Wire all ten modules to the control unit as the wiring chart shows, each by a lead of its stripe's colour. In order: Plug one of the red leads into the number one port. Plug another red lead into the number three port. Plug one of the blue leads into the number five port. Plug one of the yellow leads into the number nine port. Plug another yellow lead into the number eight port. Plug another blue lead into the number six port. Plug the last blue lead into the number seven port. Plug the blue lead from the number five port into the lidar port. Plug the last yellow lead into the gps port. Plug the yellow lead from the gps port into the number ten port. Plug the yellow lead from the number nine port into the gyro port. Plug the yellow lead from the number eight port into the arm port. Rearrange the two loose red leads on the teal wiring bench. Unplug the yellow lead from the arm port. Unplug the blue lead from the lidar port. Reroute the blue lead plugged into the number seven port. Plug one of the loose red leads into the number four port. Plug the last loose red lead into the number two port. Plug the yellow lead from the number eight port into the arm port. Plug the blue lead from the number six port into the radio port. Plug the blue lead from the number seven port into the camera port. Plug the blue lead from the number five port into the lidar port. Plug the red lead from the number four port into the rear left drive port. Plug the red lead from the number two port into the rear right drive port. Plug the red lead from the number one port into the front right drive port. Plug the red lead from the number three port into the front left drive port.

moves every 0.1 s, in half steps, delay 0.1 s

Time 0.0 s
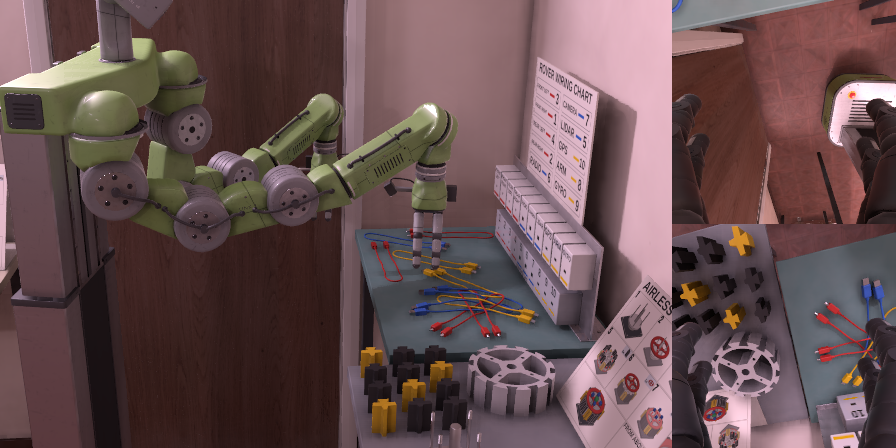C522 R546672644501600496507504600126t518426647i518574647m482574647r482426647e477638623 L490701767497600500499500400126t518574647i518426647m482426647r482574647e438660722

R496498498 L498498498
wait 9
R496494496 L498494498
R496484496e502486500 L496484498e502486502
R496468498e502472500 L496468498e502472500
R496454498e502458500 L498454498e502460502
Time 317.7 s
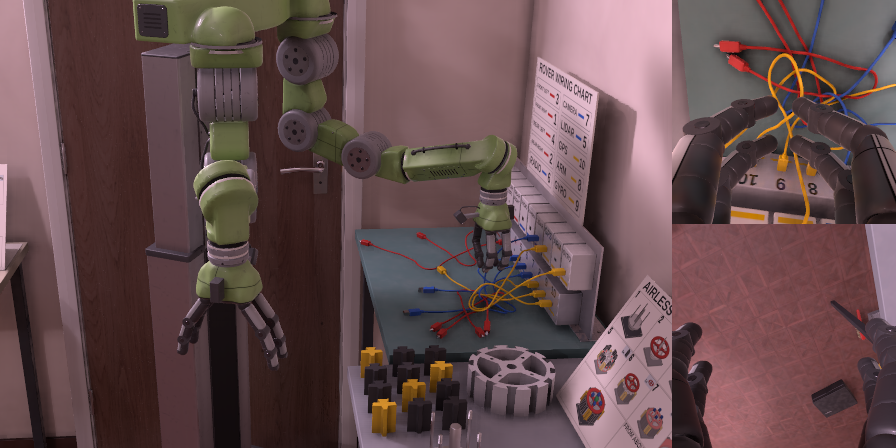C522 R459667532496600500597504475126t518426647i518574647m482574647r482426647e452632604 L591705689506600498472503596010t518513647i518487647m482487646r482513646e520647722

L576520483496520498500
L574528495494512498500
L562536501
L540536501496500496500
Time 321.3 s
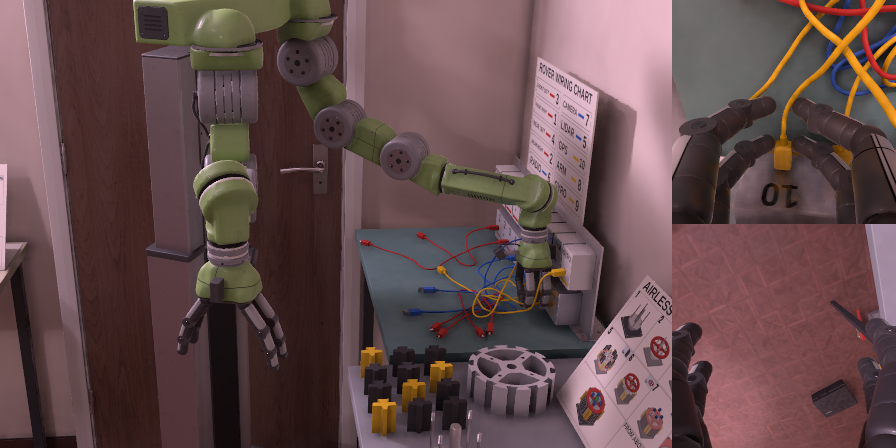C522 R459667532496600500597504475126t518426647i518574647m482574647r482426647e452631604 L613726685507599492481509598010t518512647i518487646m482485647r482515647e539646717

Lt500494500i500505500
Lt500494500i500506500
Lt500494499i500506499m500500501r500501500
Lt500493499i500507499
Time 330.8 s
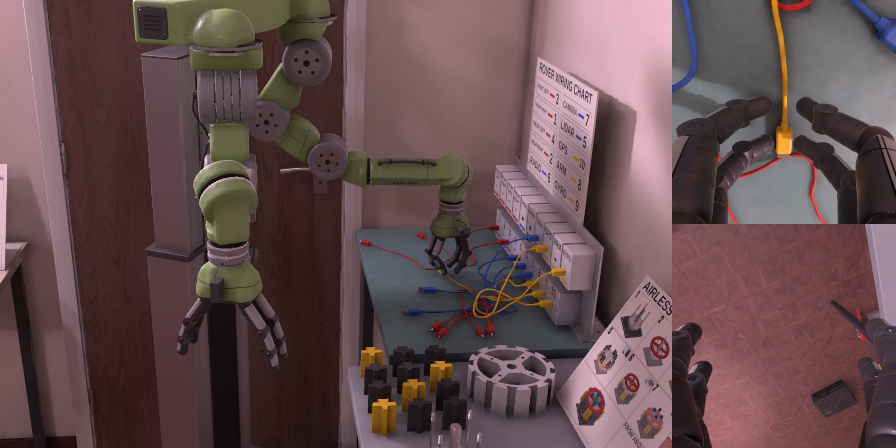C522 R459667532496600500597504475126t518426647i518574647m482574647r482426647e452631604 L567731741499600503410501456018t518517646i518483647m482484646r482516647e495655742

L498508502i500499500
L498510502
L498510502
L498512502
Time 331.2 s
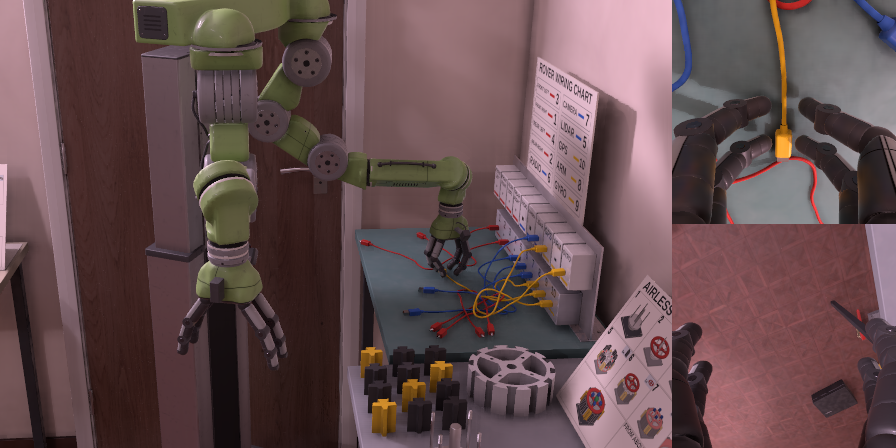C522 R459667532496600500597504475126t518426647i518574647m482574647r482426647e452631604 L566733741499600503410500456021t518519646i518482647m482482646r482518647e495655742

L500510502
L500506502
L498504502
hold
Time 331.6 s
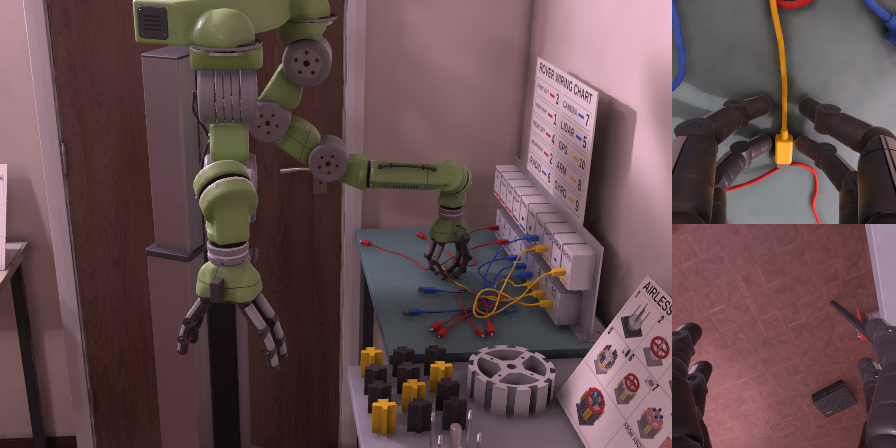C522 R459667532496600500597504475126t518426647i518574647m482574647r482426647e452631604 L567734741499600503410501456021t518519646i518482647m482482646r482518647e495656742

hold
Lt500496500i500505500m500505500r500495500
L496502504
Lt500496500i500505500r500495500
Lt500496500i500505500m500502500r500498500
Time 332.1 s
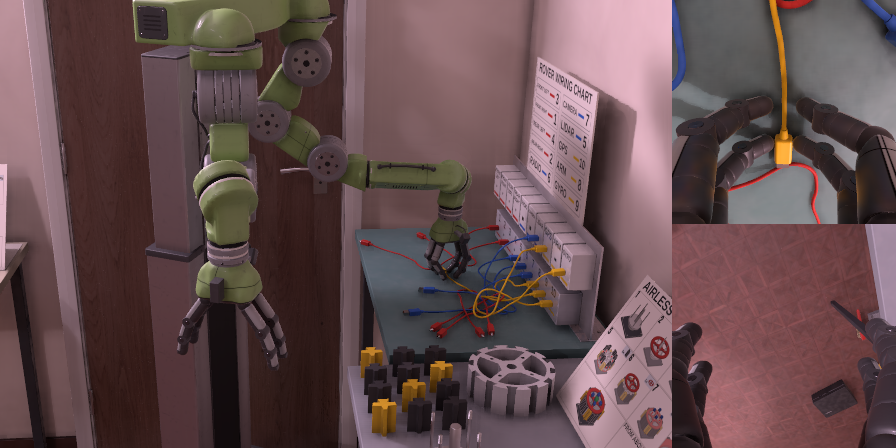C522 R459667532496600500597504475126t518426647i518574647m482574647r482426647e452631604 L566734741499600503410501456015t518516646i518484647m482485647r482515647e495656742

Lt500496500i500504500m500500499r500500499
Lt500499499i500504498m500505498r500495498
Lt500491495i500516492m500519492r500481492
Lt500481490i500529483m500532483r500468483
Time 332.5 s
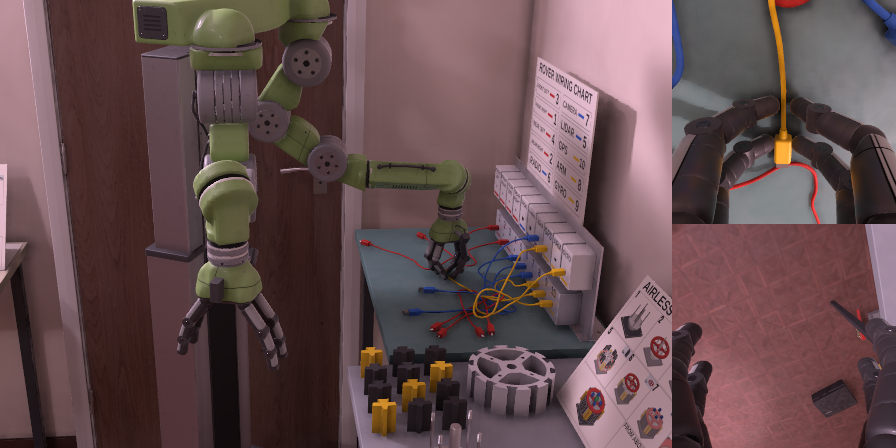C522 R459667532496600500597504475126t518426647i518574647m482574647r482426647e452631604 L566735741499600503410501456006t518512646i518490646m482485646r482514646e495656742

L500500502500502500500t500475485i500535476m500541473r500459473
Lm500541472r500459472
L500496502t500478487m500541473
L498490502
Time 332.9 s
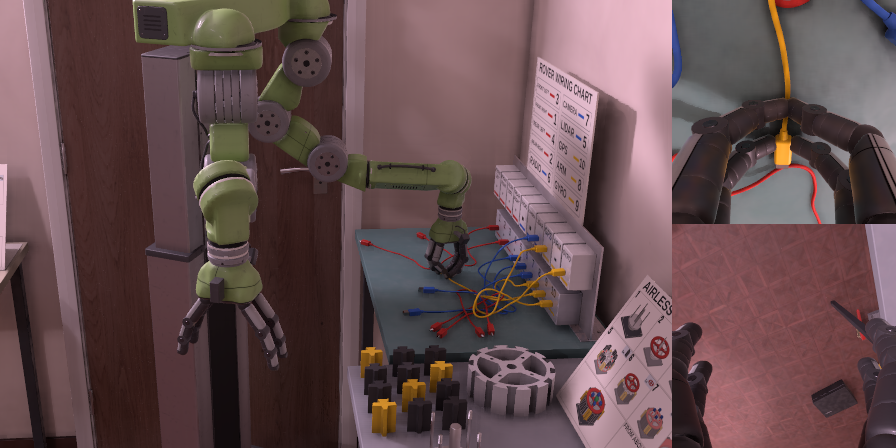C522 R459667532496600500597504475126t518426647i518574647m482574647r482426647e452631604 L566735741499600503410501457000t518507643i518498642m482487646r482512646e495656742

L498484502
L500478502
L500478502r500459473
L498482502i500530479
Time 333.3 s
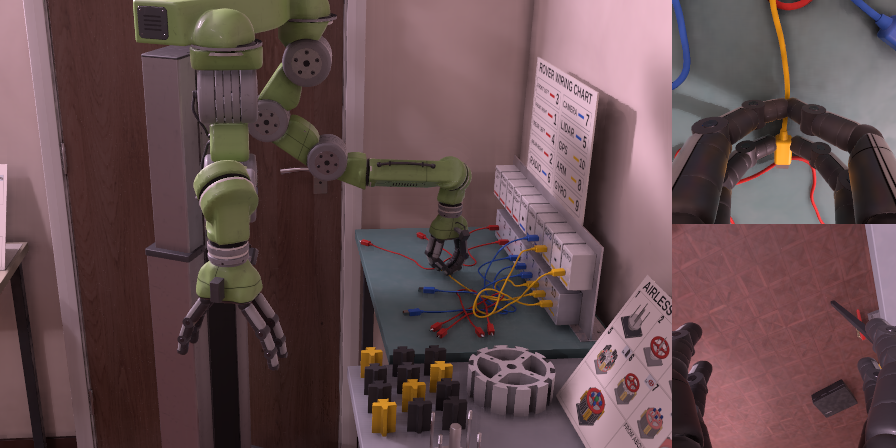C522 R459666532496600500597504475126t518426647i518574647m482574647r482426647e452631604 L566732741499600503410501457000t518506643i518497642m482487646r482512646e494655742

Lt500479487m500540474r500460474
Li500529480
hold
Lt500480488m500539475
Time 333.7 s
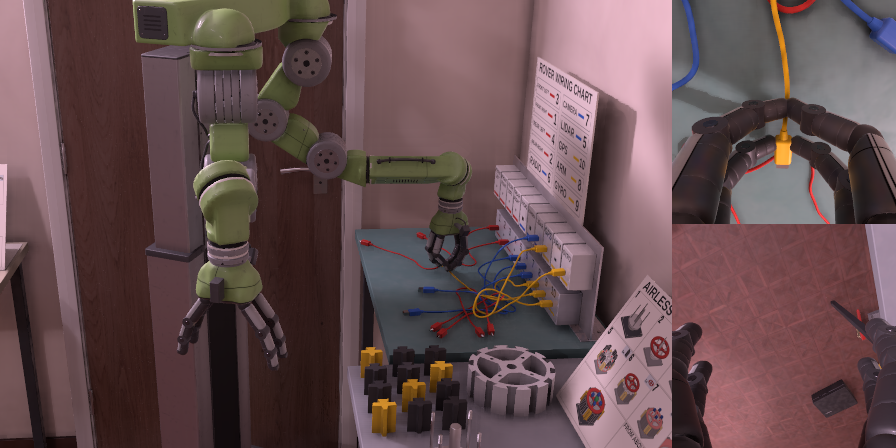C522 R459667532496600500597504475126t518426647i518574647m482574647r482426647e452631604 L566729741499600503410501457000t518506643i518497642m482487646r482512646e494654742

L498498502i500528480r500461475
L498494502
L500488500500504500500
L500480496500508500500
L500472492500512500500
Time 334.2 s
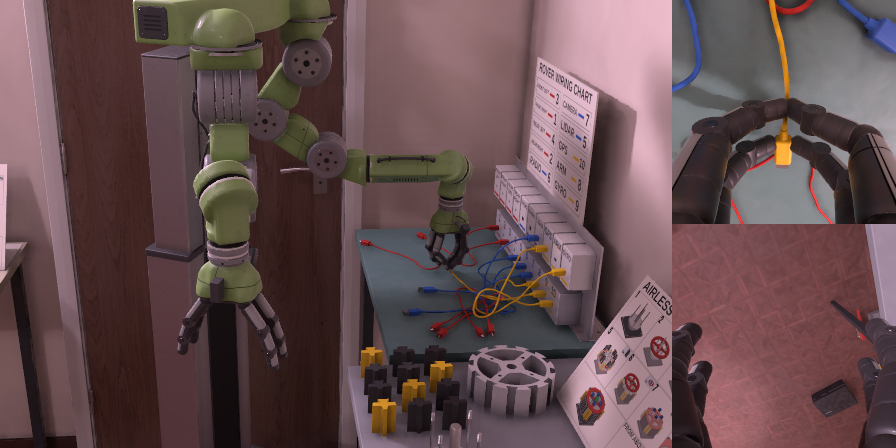C522 R459667532496600500597504475126t518426647i518574647m482574647r482426647e452631604 L566727741499600503409501459000t518506643i518497642m482487646r482512646e494653742

L502462488500516500500
L504456484500520500500i500528481m500539476
L506454478500526500500
L505456472498530502500
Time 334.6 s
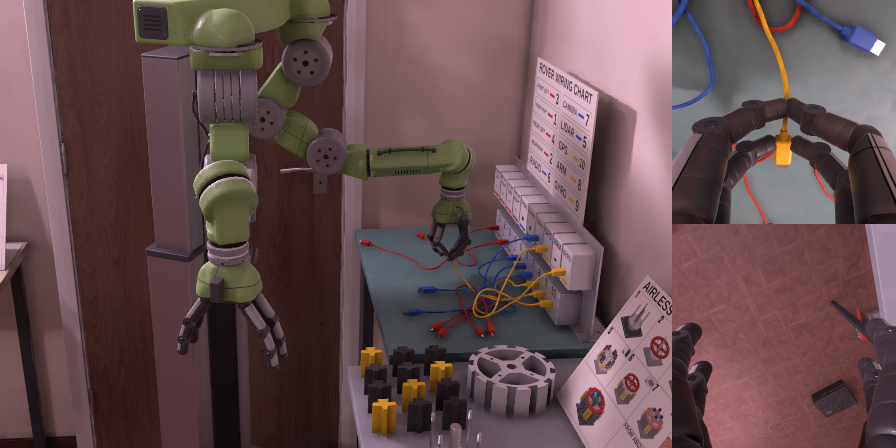C522 R459667532496600500597504475126t518426647i518574647m482574647r482426647e452631604 L567718738500600504404501473000t518506643i518497642m482487646r482512646e494651741

L505462466498534502500
L505468462500536500500r500461476
L507470460500538500500m500538476
L507472458498536502500i500527481r500462476
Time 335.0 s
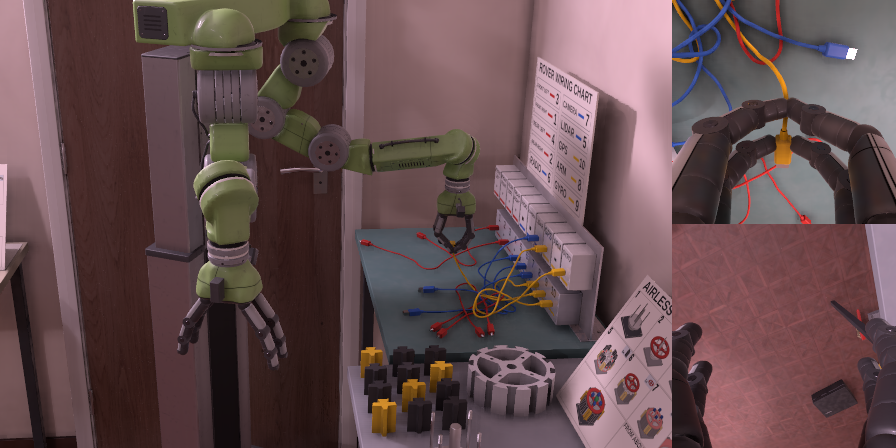C522 R459667532496600500597504475126t518426647i518574647m482574647r482426647e452631604 L569711730501600504400501499000t518506643i518497642m482487646r482513646e497648740

L507472460498536502500t500481489i500527482
L507472460498538500500
L507474460498538500500m500537477
L507474460498536500500r500462477
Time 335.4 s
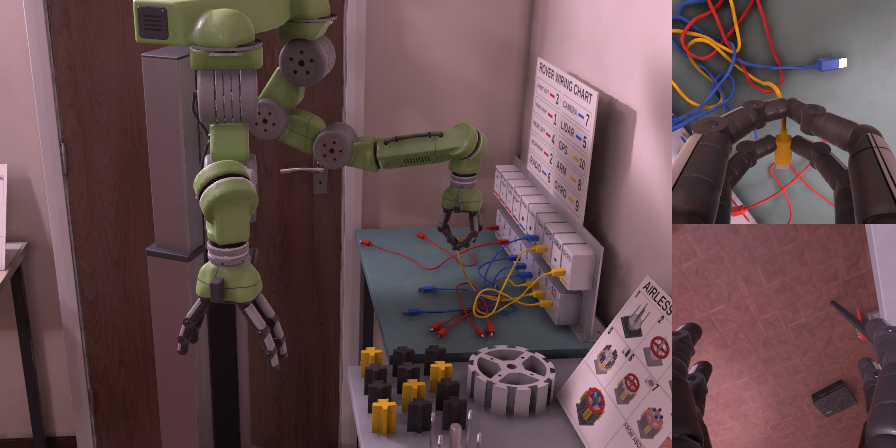C522 R459667532496600500597504475126t518426647i518574647m482574647r482426647e452631604 L572705722501600503404500526000t518506643i518498642m482487646r482513646e500646738

L507476460500536500500t500481489i500526483
L511480460500538500500r500463477
L515484460498538500500t500482489m500537478
L517486460498536500500i500525483m500536478
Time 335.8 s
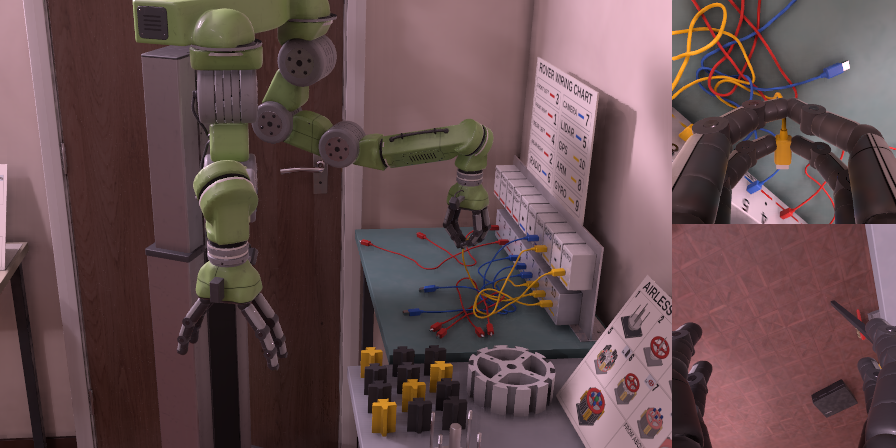C522 R459667532496600500597504475126t518426647i518574647m482574647r482426647e452631604 L575701714502600502414500552000t518506643i518498642m482487646r482513646e505645734

L519488458498536500500t500482490r500463478
L521492458498538500500
L523492458498538500500
L523492458498536500500
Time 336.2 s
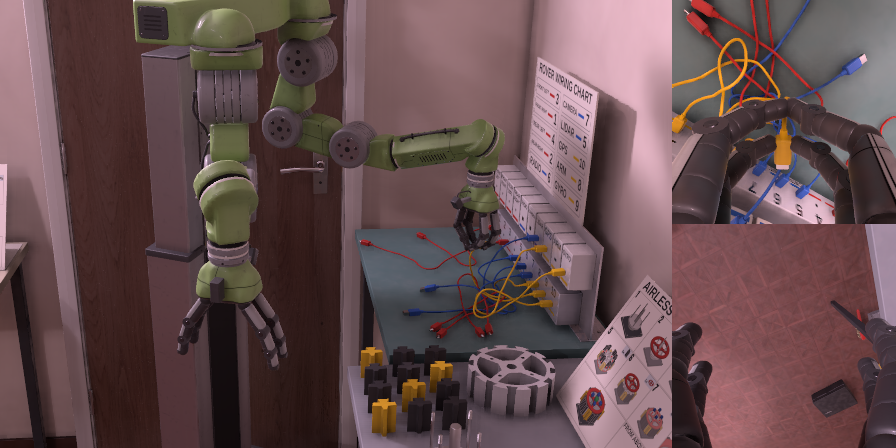C522 R459667532496600500597504475126t518426647i518574647m482574647r482426647e452631604 L581699705502600501432500573000t518506644i518498642m482487646r482513646e512644730

L523492458498536500500i500525484r500464478
L523492458498538500500m500535479
L523492458498538500500t500483490i500524485r500465479
L523494458498536500500m500535480
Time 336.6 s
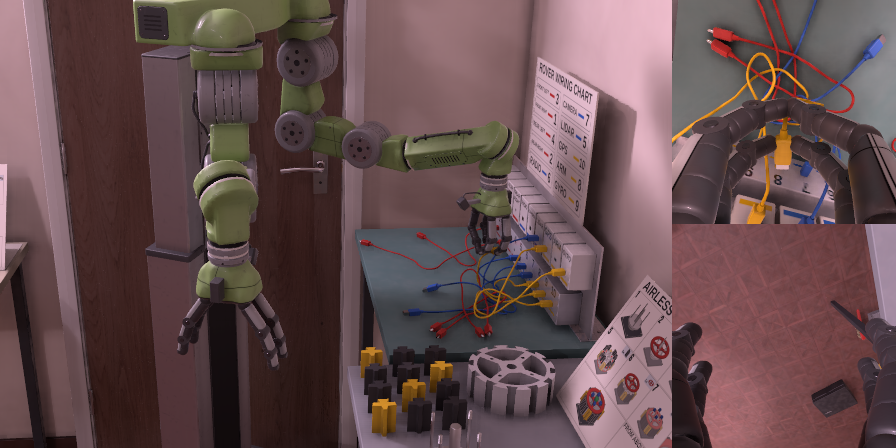C522 R459667532496600500597504475126t518426647i518574647m482574647r482426647e452631604 L588698695501600500454500589000t518506644i518498642m482487646r482513646e519642724

L529496459498536500500
L535496463500534500500i500523485m500534480
L542496475500526498500r500465480
L544498487498516498500t500483491
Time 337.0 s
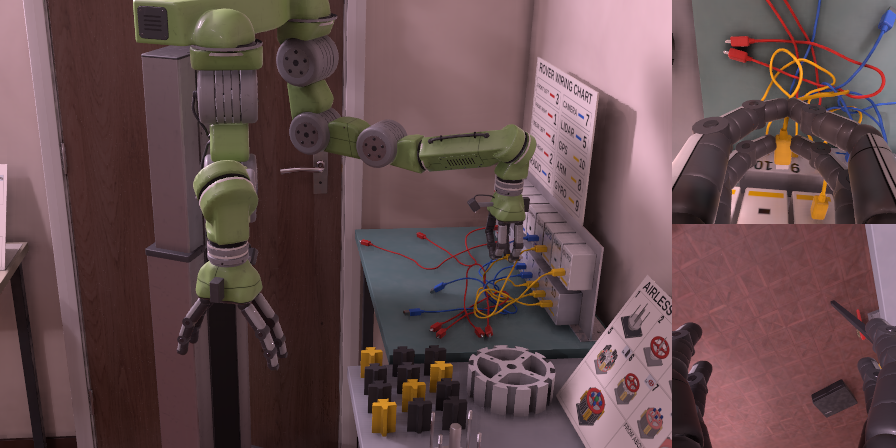C522 R459667532496600500597504475126t518426647i518574647m482574647r482426647e452631604 L596698687500600501477500597000t518506644i518497642m482487646r482513646e528639718

L538500499
L530500505
L522500506t500484491i500523486m500534481r500466481
L516500504i500522486m500533481r500467481
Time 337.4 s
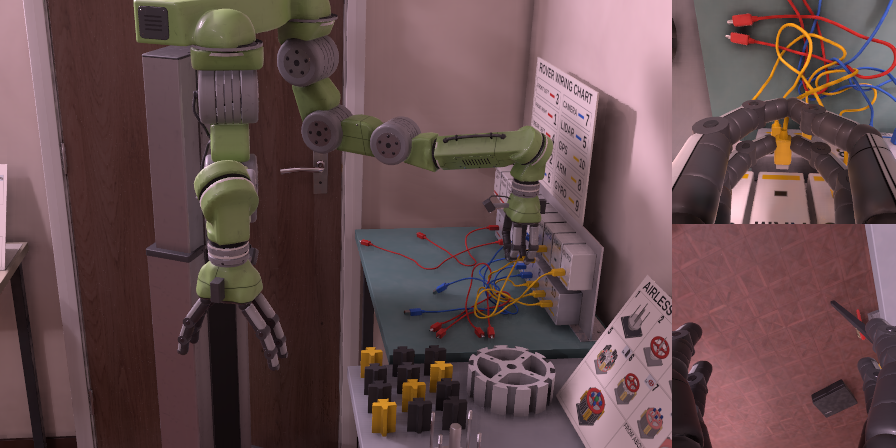C522 R459666532496600500597504475126t518426647i518574647m482574647r482426647e452631604 L604698687500600500480500598000t518506644i518498642m482487646r482513646e534637717

L512500504t500485492i500521487m500532482r500468482
L510500504t500486492i500520488m500531483
L506500502r500469483
L504498502
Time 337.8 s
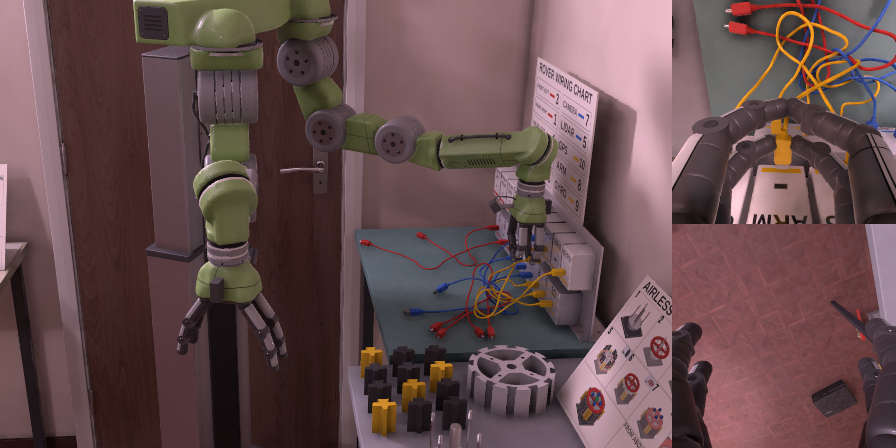C522 R459667532496600500597504475126t518426647i518574647m482574647r482426647e452631604 L606699687501600500479500598000t518507644i518497643m482487646r482513646e536636716

hold
hold
hold
hold
L500500502
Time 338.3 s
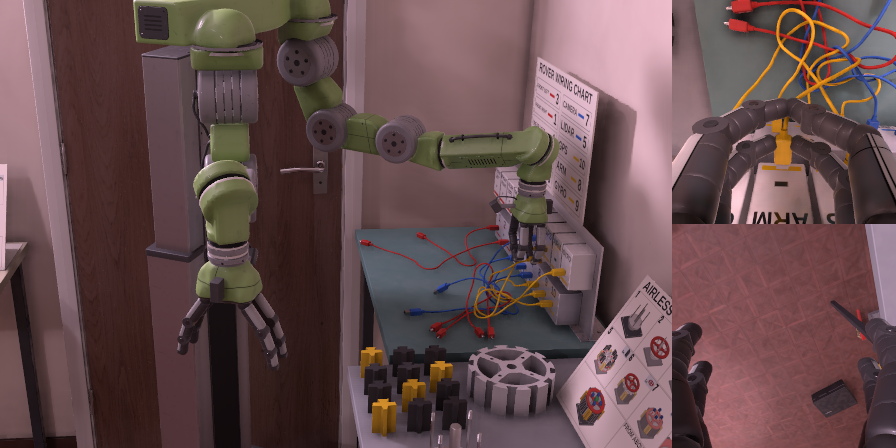C522 R459667532496600500597504475126t518426647i518574647m482574647r482426647e452631604 L606698687501600500479501598000t518507644i518497643m482487646r482513646e536636716

L502500502
L506498504
L508498504
L512498504
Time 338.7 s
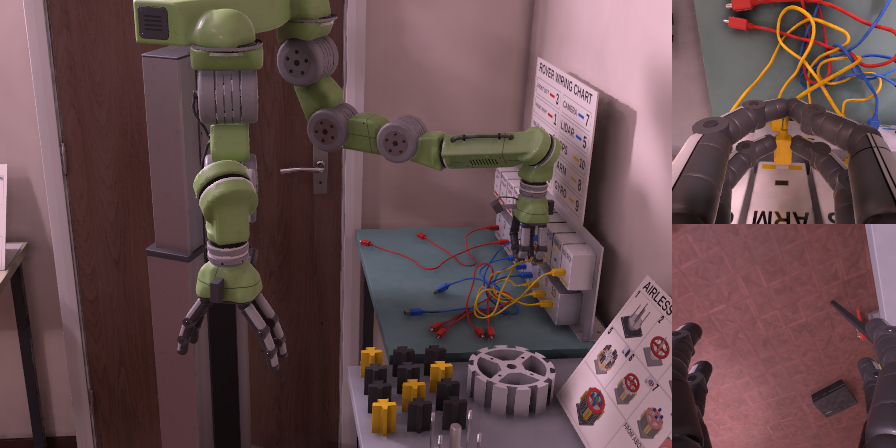C522 R459667532496600500597504475126t518426647i518574647m482574647r482426647e452631604 L607699687501600500479500598000t518507644i518497643m482487646r482513646e537636716

L514498504
L514498504
L510498504
L506498504
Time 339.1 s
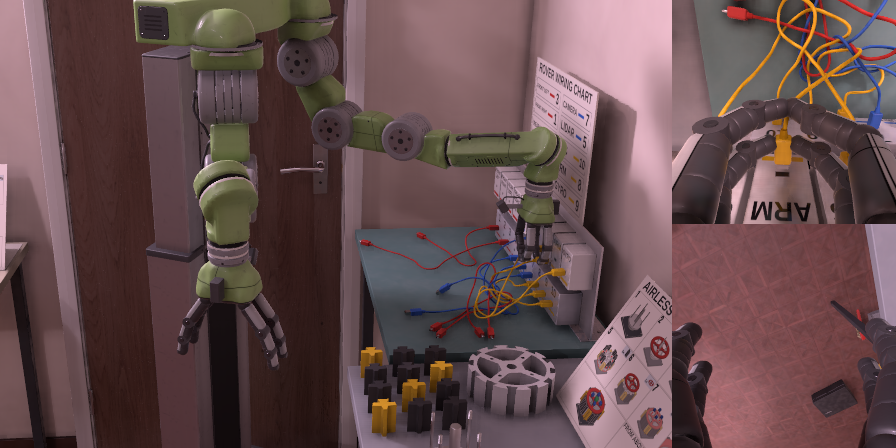C522 R459667532496600500597504475126t518426647i518574647m482574647r482426647e452631604 L610699687501600500479500598000t518507644i518497643m482487646r482513646e540634716

L504498504
L504498502
L506498502
L506498502
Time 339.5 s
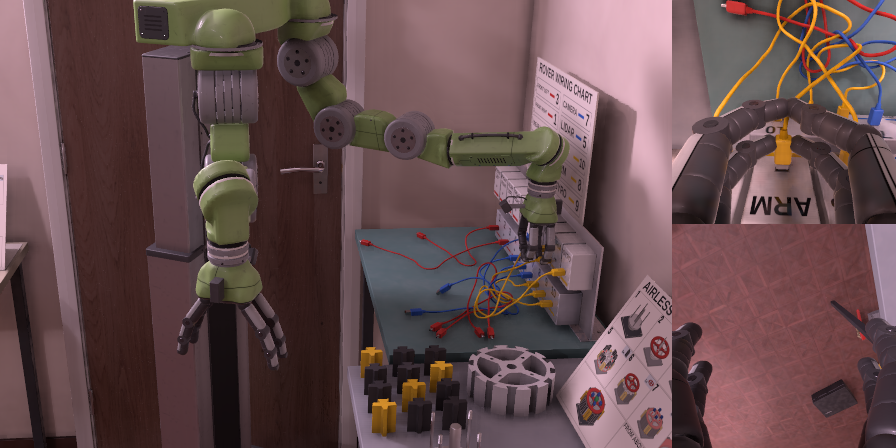C522 R459667532496600500597504475126t518426647i518574647m482574647r482426647e452631604 L612699687501600500479500598000t518507644i518497643m482487646r482513646e541633715

L506498504
L504498504
hold
hold
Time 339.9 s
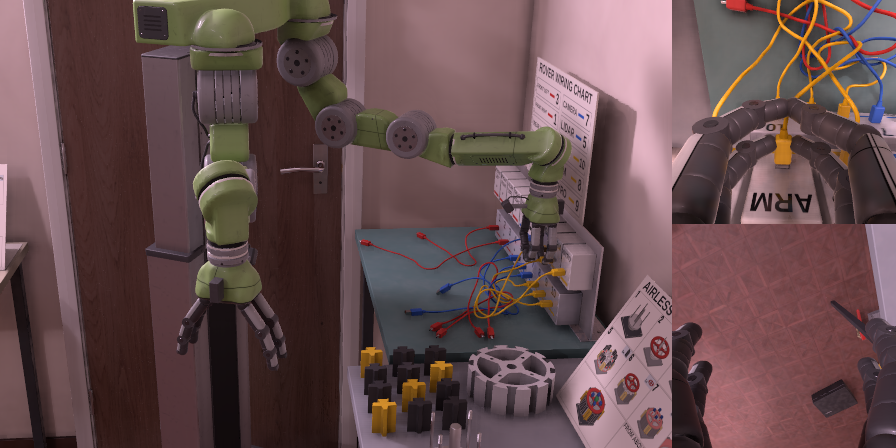C522 R459667532496600500597504475126t518426647i518574647m482574647r482426647e452631604 L613699687501600500479500598000t518507644i518497643m482487646r482513646e542633715

hold
hold
hold
L504498504
L506498504
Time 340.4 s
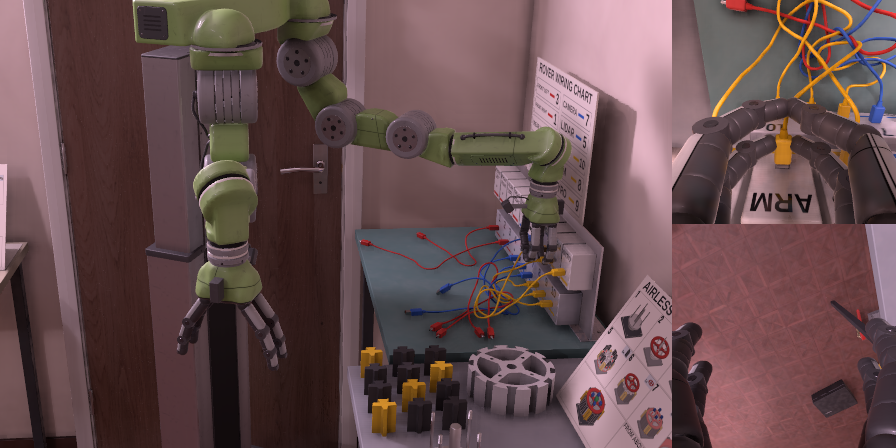C522 R459667532496600500597504475126t518426647i518574647m482574647r482426647e452631604 L613699687501600500479500598000t518507644i518497643m482487646r482513646e542633715

L508498504
L510498504498500498500
L510498504
L512498506
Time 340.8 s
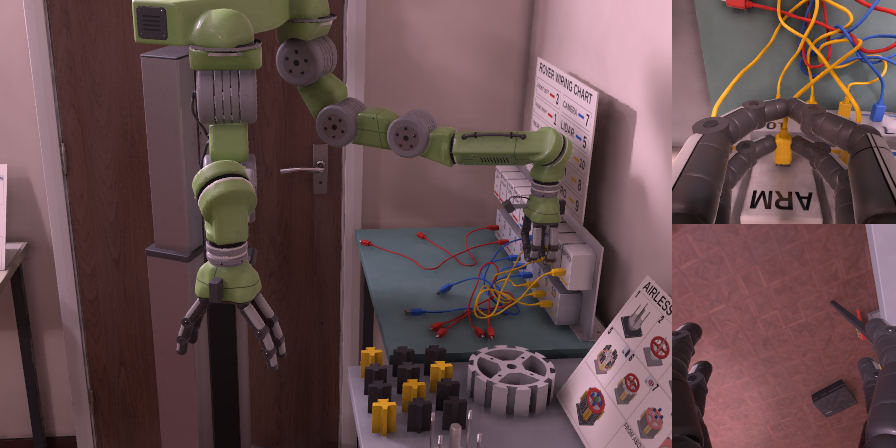C522 R459667532496600500597504475126t518426647i518574647m482574647r482426647e452631604 L614699687501600499480501598000t518507644i518497643m482487646r482513646e543633715

L514498506
L514498504
L512498504
L512498504500500498500
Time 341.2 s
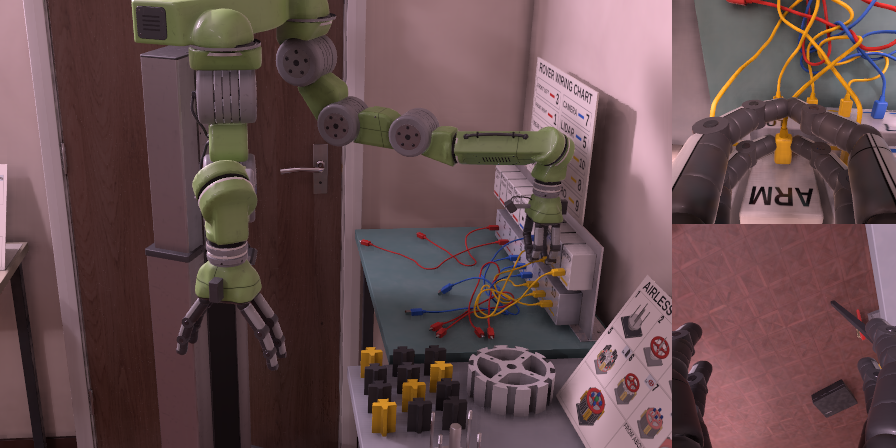C522 R459667532496600500597504475126t518426647i518574647m482574647r482426647e452631604 L615699687501600499480501598000t518507644i518497643m482487646r482513646e544632715

hold
hold
hold
hold
L508498504
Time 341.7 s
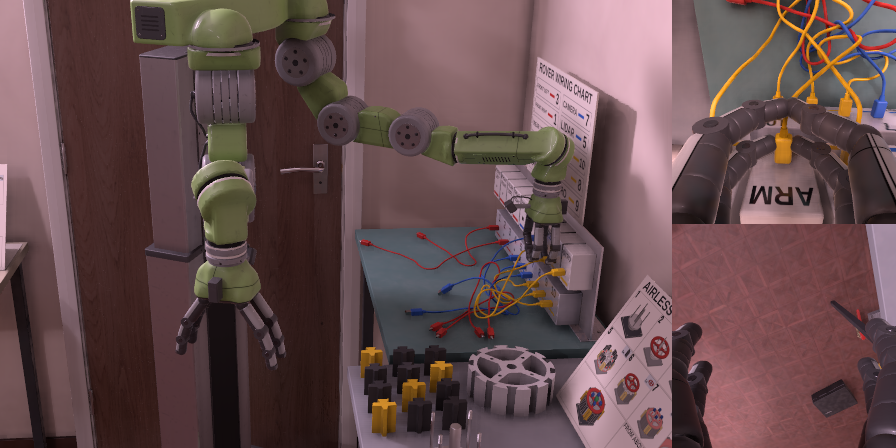C522 R459666532496600500597503475126t518426647i518574647m482574647r482426647e452631604 L615699688501600499480501598000t518507644i518497643m482487646r482513646e544632715

L506498504
L504498504
L502498504
L500498502
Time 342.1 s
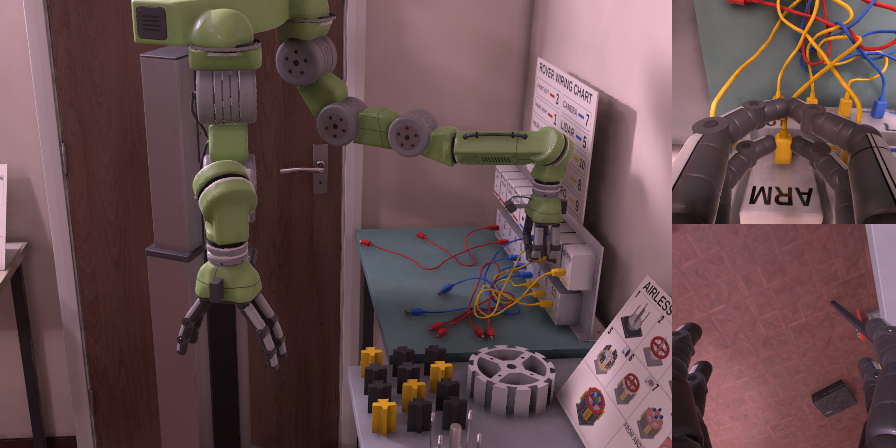C522 R459667532496600500597504475126t518426647i518574647m482574647r482426647e452631604 L615699688501600499480501598000t518507644i518497643m482487646r482513646e544632715

L498498502
L498498502
L498498502
hold
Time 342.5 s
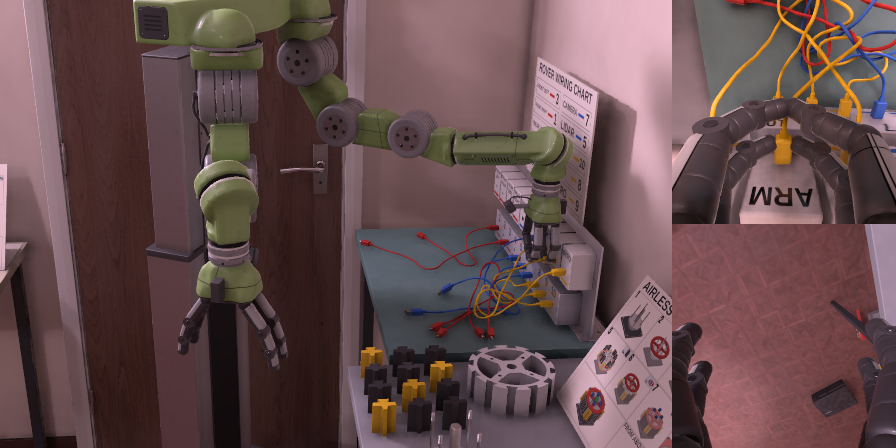C522 R460667532496600500597504475126t518426647i518574647m482574647r482426647e452631604 L614699687502600499480501598000t518507644i518497643m482487646r482513646e543633715

hold
Lt500488493i500517490m500528485r500472485
Lt500497498i500504497m500515493r500485493
Lt500508502i500490503m500500499r500500499
Lt500511502i500484504m500494500r500505500
L498498504500500502500t500510502r500506500
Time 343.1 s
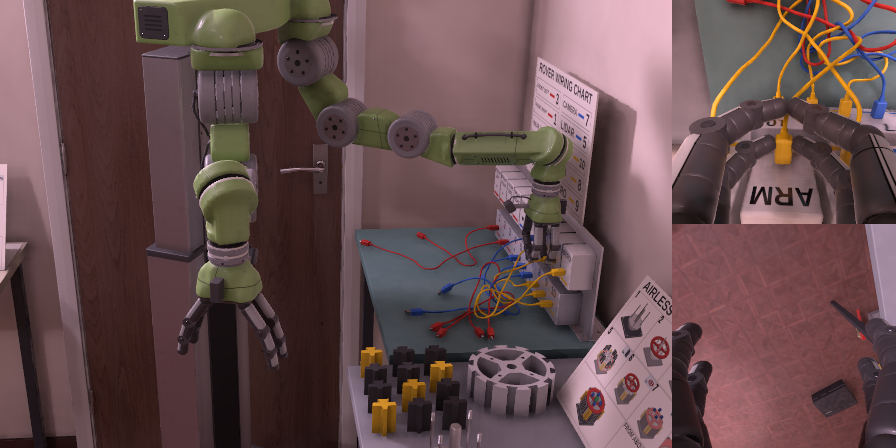C522 R459667532496600500597504475126t518426647i518574647m482574647r482426647e452631604 L614699687502600499480501598006t518513645i518490645m482485646r482515646e543633715

Lm500494501
Lt500502501m500498501
Lr500500501
Lm500501500r500499500
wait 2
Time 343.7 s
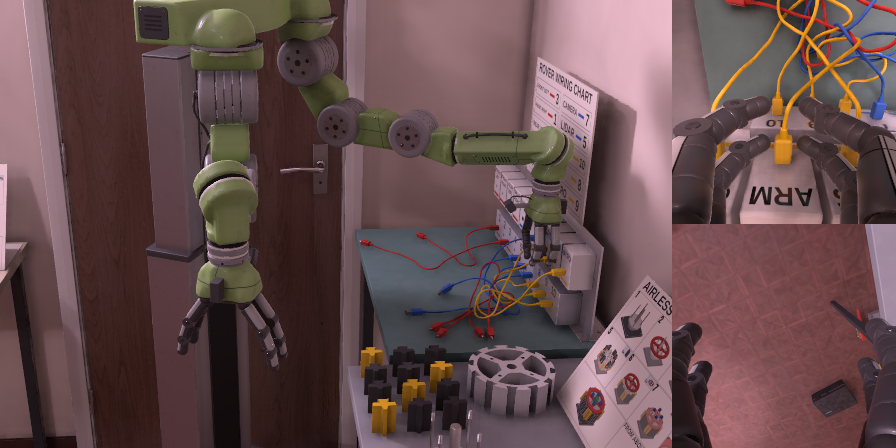C522 R459667532496600500597504475126t518426647i518574647m482574647r482426647e452631604 L614699688501600499480501598021t518519647i518482647m482481647r482519647e543632715

L496496502
L496492502
L496488502
L496484500500500498500
L494476496500500496500
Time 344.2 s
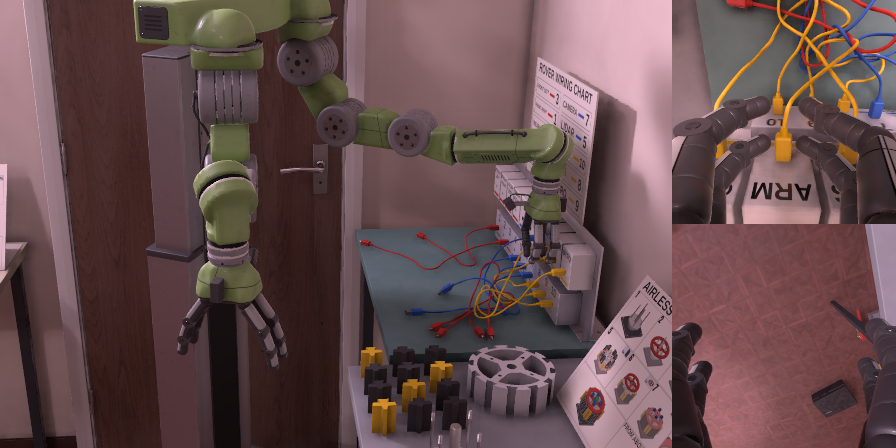C522 R459667532496600500597504475126t518426647i518574647m482574647r482426647e452631604 L614696687501600499480501598021t518519647i518482647m482481647r482519646e542632715

L494474486502502494500
L493476472502502494500
L497482462502502494500
L501490456
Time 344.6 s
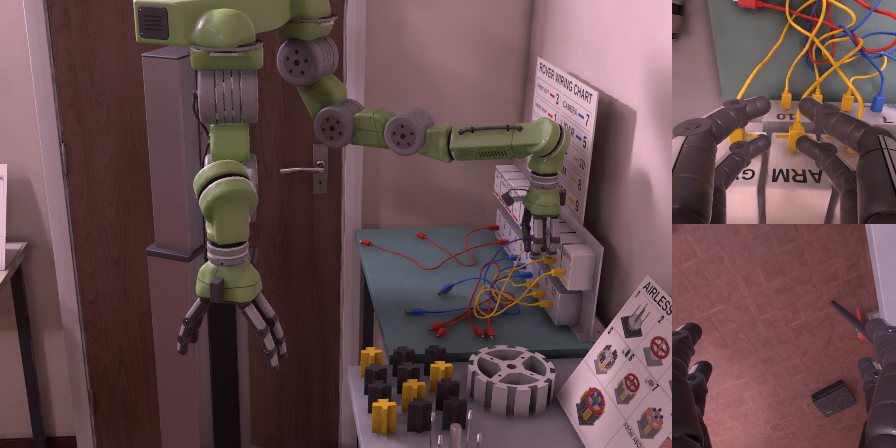C522 R459666532496600500597504475126t518426647i518574647m482574647r482426647e452631604 L613692683505600500481501598021t518519647i518482647m482481647r482519646e541631714

L501502458
L501510460
L501518470
L500524484
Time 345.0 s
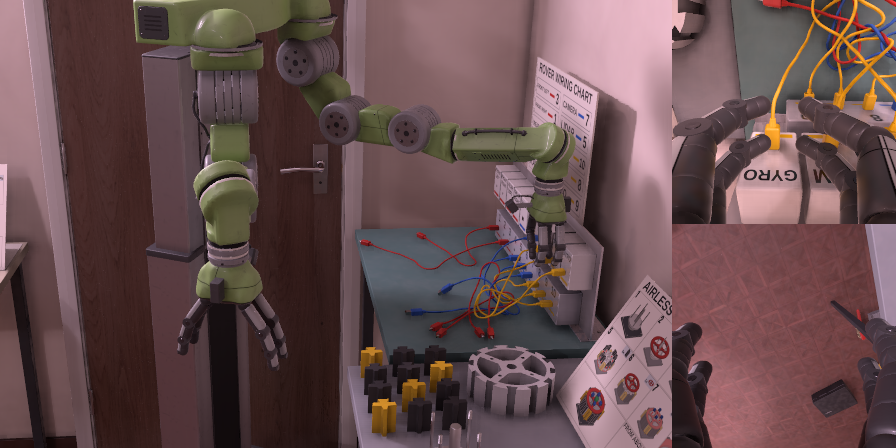C522 R460667532496600500597504475126t518426647i518574647m482574647r482426647e452631605 L614694673506600501481500598021t518519647i518481647m482481647r482519646e543627707

L498524494
L498520498
L498514502
L498510504
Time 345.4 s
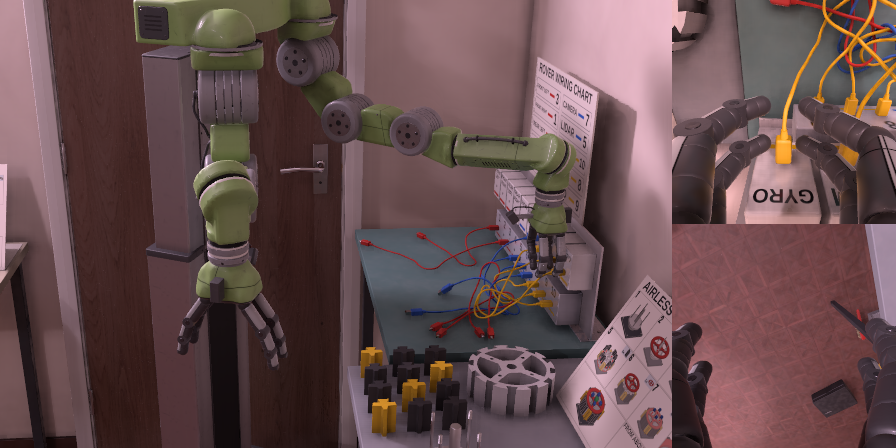C522 R459667532496600500597504475126t518426647i518574647m482574647r482426647e452631605 L614698671506600501481500598021t518519647i518481647m482481647r482519646e544629706

L498506504
L498504502
hold
hold
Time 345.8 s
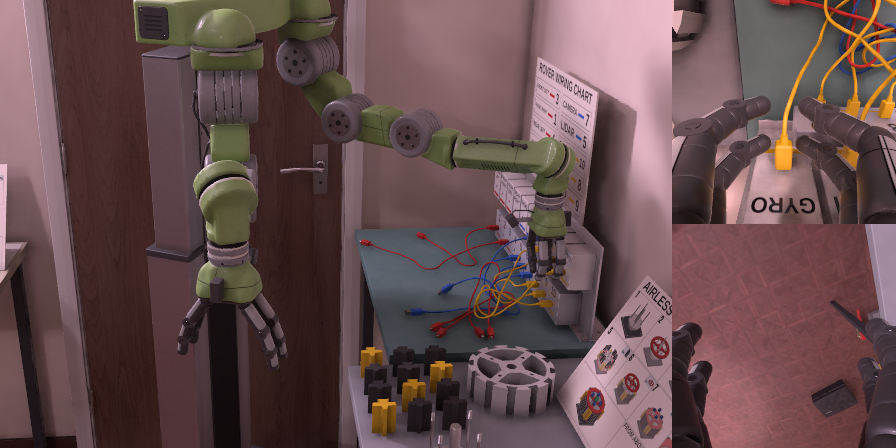C522 R459667532496600500597504475126t518426647i518574647m482574647r482426647e452631605 L614700671506600501481500598021t518519647i518481647m482481647r482519646e544629706

hold
Lt500495500i500505500m500505500r500495500
hold
L498498504t500494500i500505500m500505500r500495500
Lt500494500i500505500m500506500r500499500
Lt500495500i500505500m500501500r500501500
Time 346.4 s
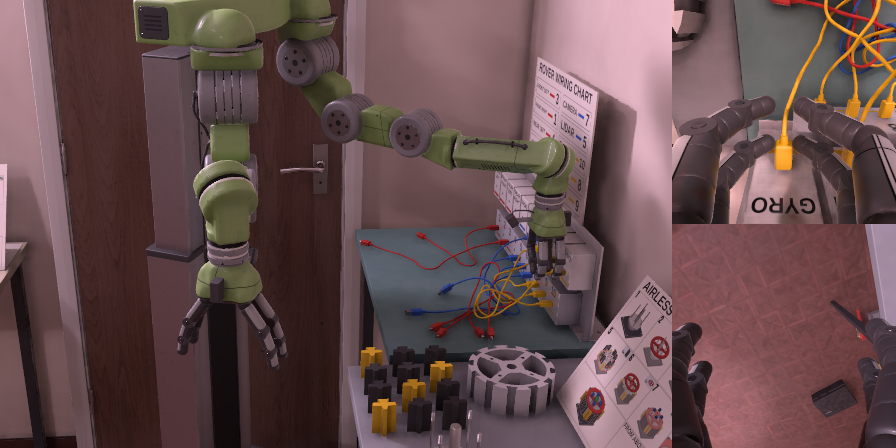C522 R459667532496600500597504475126t518426647i518574647m482574647r482426647e452631605 L614700671506600501481500598010t518513647i518486647m482485647r482515647e544629706

Lt500494500i500505500
Lt500495500i500505500m500500499
Lt500496500i500505500
Lt500499499i500502499m500503499r500497499
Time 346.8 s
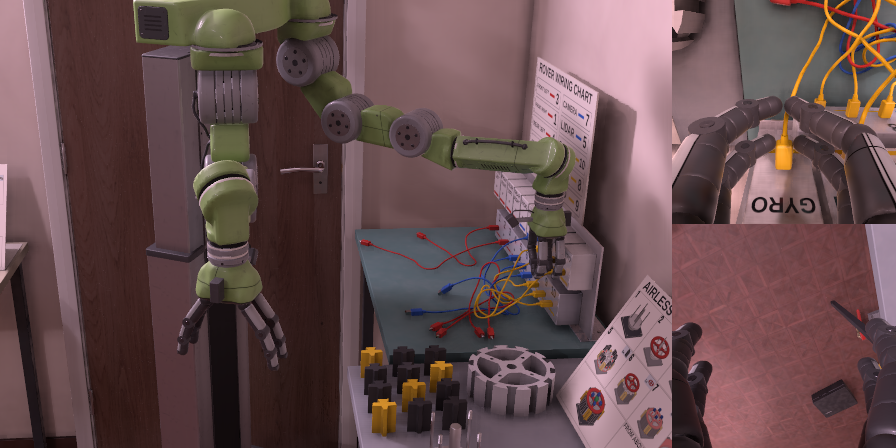C522 R459667532496600500597504475126t518426647i518574647m482574647r482426647e452631605 L614700671506600501481500598000t518506647i518492647m482485647r482516647e544629706

Lt500492496i500512494m500514495r500487495
Lt500482490i500525485m500528486r500472487
Lt500473482i500537473m500540474r500461475
Lt500473481i500538471m500541471r500459473
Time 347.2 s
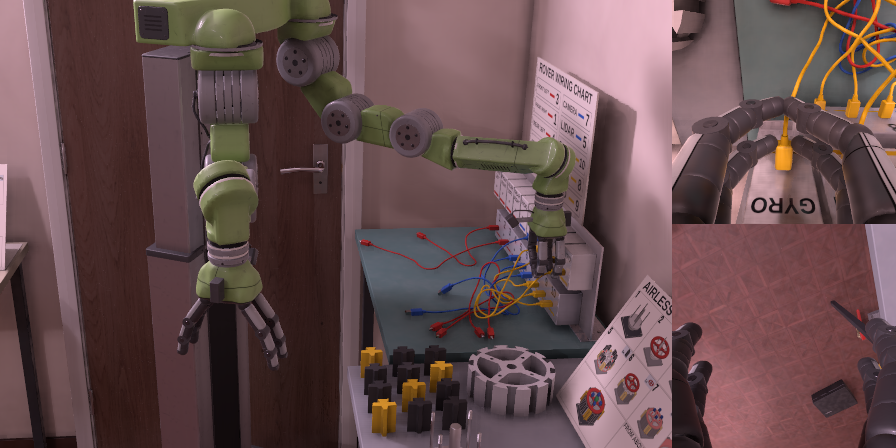C522 R459667532496600500597504475126t518426647i518574647m482574647r482426647e452631605 L614700671506600501481500598000t518504646i518494645m482488646r482514646e544629706

Lr500460473
L498496504
L502496504m500540472
L504496504
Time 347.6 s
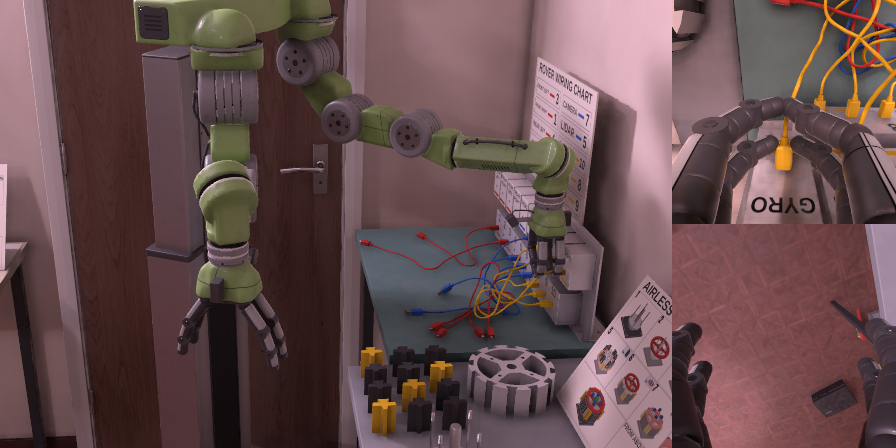C522 R459667532496600500597504475126t518426647i518574647m482574647r482426647e452631605 L614700671506600501481500598000t518503645i518494645m482488646r482513646e544629706

L508494504
L510494506
L512496506
L512496506500500496500
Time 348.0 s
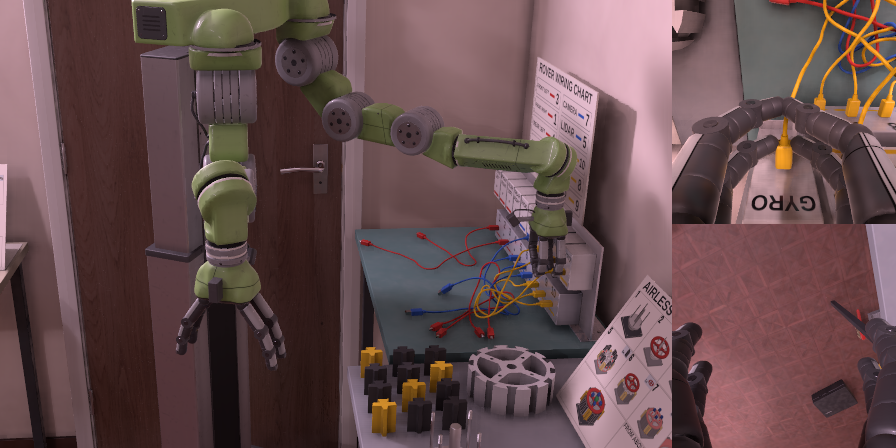C522 R459667532496600500597504475126t518426647i518574647m482574647r482426647e452631605 L615699671505600501481500598000t518503645i518494645m482488646r482513646e545628706

hold
hold
hold
L510496504
L508496504
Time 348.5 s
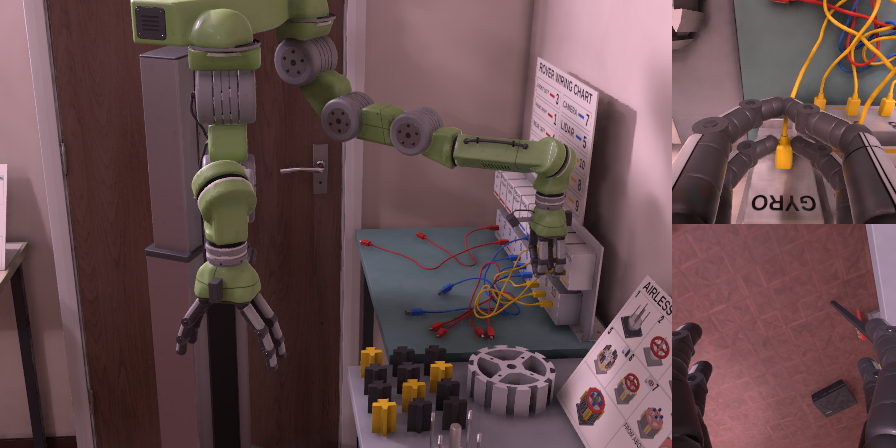C522 R459667532496600500597504475126t518426647i518574647m482574647r482426647e452631605 L615699671506600501482500598000t518503645i518494645m482488646r482513646e545628706

L506496504
L502496504500498500500
L500496504
L498496504
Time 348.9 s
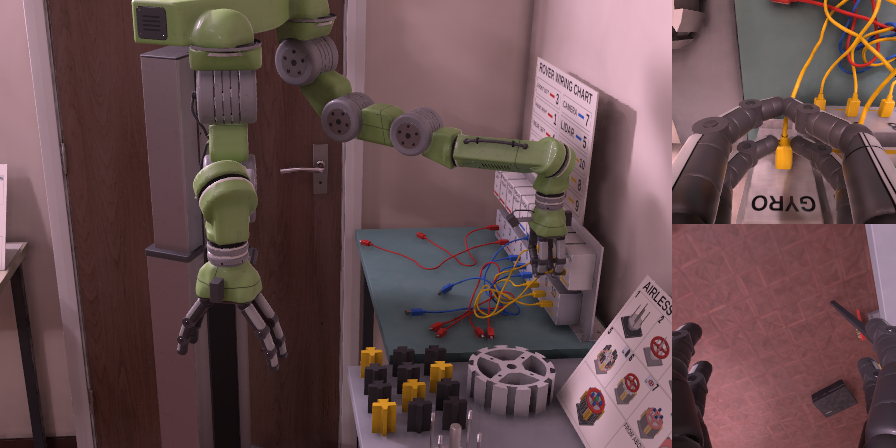C522 R460667532496600500597504475126t518426647i518574647m482574647r482426647e452631605 L615699671506600501481500598000t518503645i518494645m482488646r482513646e544629706

L496496504
L496496504
L496496504
hold
